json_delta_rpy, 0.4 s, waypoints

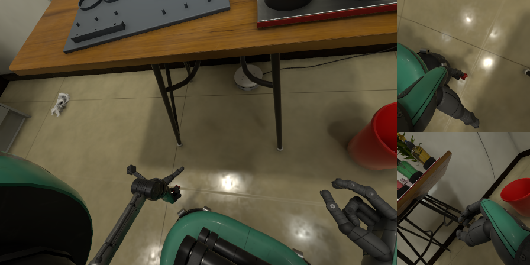R 375 -101 575, 53 84 -13, 84 -54 -1, 15, tips 15 32 124, 23 62 125, 6 62 125, -10 40 66, -21 39 60. L 278 310 268, 65 -15 -74, 72 -16 67, 96, tips 15 12 123, 24 -108 124, 6 -107 125, -10 -40 66, -21 -39 59. Base. Head 27 39. Camera 284 39 962, 28 35 -89, 39 -89 -23

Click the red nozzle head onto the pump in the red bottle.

{"right": {"position": {"x": 0.1, "y": 0.0, "z": 0.0}, "thumb": {"thumb_x": -0.1, "thumb_y": 0.0, "thumb_z": 0.0}, "index": {"index_x": 0.0, "index_y": -0.1, "index_z": 0.3}, "middle": {"middle_x": 0.0, "middle_y": -0.3, "middle_z": 0.3}, "ring": {"ring_x": 0.0, "ring_y": 0.0, "ring_z": 0.1}, "little": {"little_x": 0.6, "little_y": -0.4, "little_z": 0.0}}, "left": {"position": {"x": 3.9, "y": 2.1, "z": 30.0}, "rotation": {"roll": 0.0, "pitch": -0.2, "yaw": 0.0}, "thumb": {"thumb_x": 0.0, "thumb_y": 0.1, "thumb_z": 0.3}, "index": {"index_x": -0.9, "index_y": -0.1, "index_z": 0.0}, "middle": {"middle_x": 0.0, "middle_y": 2.0, "middle_z": 0.0}, "ring": {"ring_x": -0.1, "ring_y": 0.1, "ring_z": 0.0}, "little": {"little_x": 0.4, "little_y": -0.1, "little_z": 0.0}}, "base": {"forward": -0.1, "left": 0.1, "turn_left": 0.0}}
